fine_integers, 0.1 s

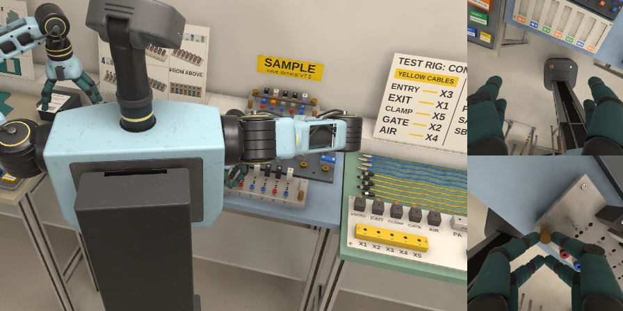R 327 -222 52, 0 0 -100, 41 -91 0, 12, tips 18 -14 131, 19 15 131, -19 6 128, -19 -8 129. L 362 204 341, 0 0 -100, 0 -100 0, 112, tips 19 66 131, 19 -66 131, -19 -66 131, -19 66 131. Base. Camera -620 -89 992, 75 -11 -66, -11 -99 4
32683,-22188,5218,30706,6610,53,1237,1833,-1373,13108,1857,1484,13126,-1857,600,12844,-1857,-815,12887,36177,20388,34101,-31405,-3,17,11170,1858,6611,13104,1857,-6612,13102,-1857,-6611,13102,-1857,6614,13101,0,0,0

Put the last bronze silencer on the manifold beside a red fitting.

32665,-22176,5139,30711,6609,59,0,1835,-860,12911,1857,641,12820,-1857,455,12781,-1857,-711,12809,36183,20400,34097,-31406,-4,13,11170,1858,6611,13104,1857,-6612,13102,-1857,-6611,13102,-1857,6615,13101,-2,-1,0
